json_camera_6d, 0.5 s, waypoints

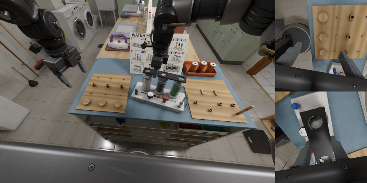R 102 -106 554, 0 60 80, 34 -76 56, 43. L -277 -66 449, 0 60 80, 33 -76 57, 88. Camera 1463, 0 -60 -80
{"right": {"position": [0.102, -0.106, 0.554], "rotation": [-0.942, -0.269, 0.202, 0.336, -0.756, 0.562], "gripper": 0.043}, "left": {"position": [-0.277, -0.066, 0.449], "rotation": [-0.945, -0.264, 0.191, 0.326, -0.758, 0.565], "gripper": 0.088}}

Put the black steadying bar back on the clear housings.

{"right": {"position": [0.101, -0.103, 0.558], "rotation": [-0.942, -0.267, 0.203, 0.335, -0.756, 0.562], "gripper": 0.033}, "left": {"position": [-0.277, -0.066, 0.449], "rotation": [-0.946, -0.262, 0.191, 0.324, -0.760, 0.562], "gripper": 0.088}}
